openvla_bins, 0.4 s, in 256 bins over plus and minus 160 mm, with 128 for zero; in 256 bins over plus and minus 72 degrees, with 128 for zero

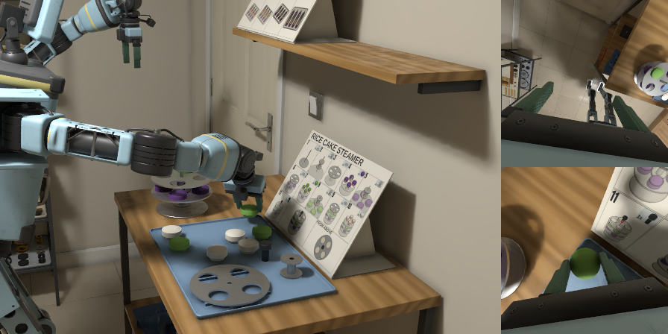R -3 115 1751, 14 68 72, 95 12 -29, 54. L -417 -368 2079, -2 95 32, 48 29 -83, 110. Base. Camera 725, 2 -95 -32

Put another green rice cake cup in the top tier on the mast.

128 115 124 128 128 128 116 128 128 128 128 128 128 255 128 128 128
